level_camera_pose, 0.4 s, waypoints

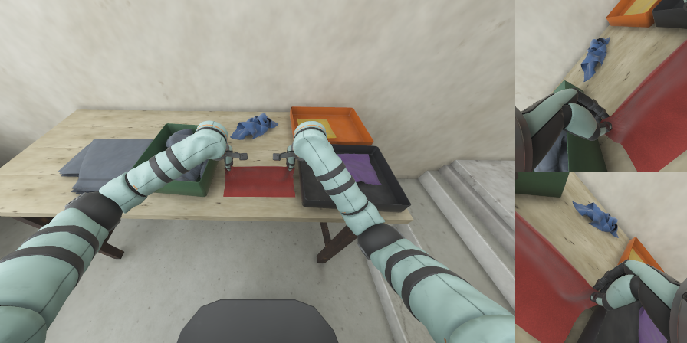R 115 453 401, 0 99 -10, 2 10 99, 0, tips 13 34 104, 18 45 105, 4 45 105. L -100 453 402, 1 99 -10, 1 -10 -99, 0, tips 13 -33 103, 18 -45 105, 3 -44 104. Base. Head 0 40. Camera 1326, 0 77 64, 100 0 0
R529613350500599490502510599000t500500500i500500500m500500500 L475613350501599490501490401000t500500500i500500500m500500500 B500500500 E500500

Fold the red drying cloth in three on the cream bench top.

R529609343500600498495502600000t500505498i499495498m500499500 L475609344500600498495498400000t501495498i500505498m500501499
